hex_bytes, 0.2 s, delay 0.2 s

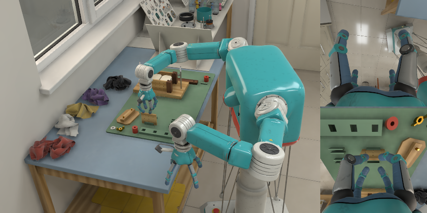R -127 1121 1606, 0 100 0, -44 0 90, 34, tips 0 -23 123, 24 0 123, 0 24 123, -24 0 123. L 28 1007 1024, 0 100 0, -54 0 84, 126, tips 0 73 123, 73 0 123, 0 -73 123, -73 0 123. Base. Camera 1224, -3 57 82, 100 6 0

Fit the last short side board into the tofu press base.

7F8802825800800800B9E800800800800800800800800800800800800800800800800800800000800800800800800800800800800800800800800800800
